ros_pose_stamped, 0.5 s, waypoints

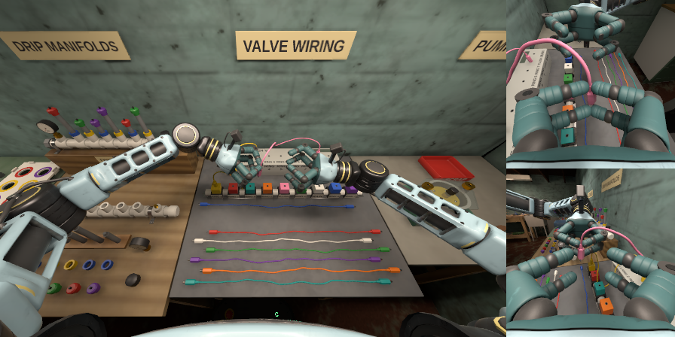R 454 -90 243, 21 98 0, 98 -21 0, 38, tips 19 -27 112, 19 27 112, -19 27 112, -19 -27 112. L 446 -26 217, -14 -89 -44, -99 14 4, 1, tips 18 8 108, 19 -9 108, -19 -6 108, -19 7 108. Base. Head 0 49. Camera 132 -1 592, 66 0 -75, 0 -100 0
right_pose: {position: {x: 0.4542, y: -0.0895, z: 0.2433}, orientation: {x: -0.550, y: -0.444, z: -0.549, w: 0.446}}
right_gripper: {position: 0.0383}
right_thumb: {thumb_x: 0.0187, thumb_y: -0.0274, thumb_z: 0.1118}
right_index: {index_x: 0.0186, index_y: 0.0271, index_z: 0.1120}
right_middle: {middle_x: -0.0186, middle_y: 0.0274, middle_z: 0.1118}
right_ring: {ring_x: -0.0186, ring_y: -0.0270, ring_z: 0.1119}
left_pose: {position: {x: 0.4460, y: -0.0257, z: 0.2171}, orientation: {x: 0.563, y: -0.635, z: 0.334, w: 0.410}}
left_gripper: {position: 0.0013}
left_thumb: {thumb_x: 0.0183, thumb_y: 0.0081, thumb_z: 0.1080}
left_index: {index_x: 0.0186, index_y: -0.0094, index_z: 0.1080}
left_middle: {middle_x: -0.0186, middle_y: -0.0059, middle_z: 0.1078}
left_ring: {ring_x: -0.0186, ring_y: 0.0065, ring_z: 0.1079}
base: {forward: 0.0000, left: 0.0000, turn_left: 0.000}
head: {pan: -0.001, tilt: 0.850}

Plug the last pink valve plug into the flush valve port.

right_pose: {position: {x: 0.4543, y: -0.0829, z: 0.2433}, orientation: {x: -0.550, y: -0.444, z: -0.549, w: 0.446}}
right_gripper: {position: 0.0390}
right_thumb: {thumb_x: 0.0187, thumb_y: -0.0280, thumb_z: 0.1121}
right_index: {index_x: 0.0186, index_y: 0.0274, index_z: 0.1121}
right_middle: {middle_x: -0.0186, middle_y: 0.0272, middle_z: 0.1119}
right_ring: {ring_x: -0.0186, ring_y: -0.0273, ring_z: 0.1120}
left_pose: {position: {x: 0.4491, y: -0.0344, z: 0.2258}, orientation: {x: 0.529, y: -0.631, z: 0.363, w: 0.436}}
left_gripper: {position: 0.0000}
left_thumb: {thumb_x: 0.0183, thumb_y: 0.0064, thumb_z: 0.1068}
left_index: {index_x: 0.0186, index_y: -0.0069, index_z: 0.1066}
left_middle: {middle_x: -0.0186, middle_y: -0.0030, middle_z: 0.1057}
left_ring: {ring_x: -0.0186, ring_y: 0.0039, ring_z: 0.1063}
base: {forward: 0.0000, left: -0.0001, turn_left: 0.000}
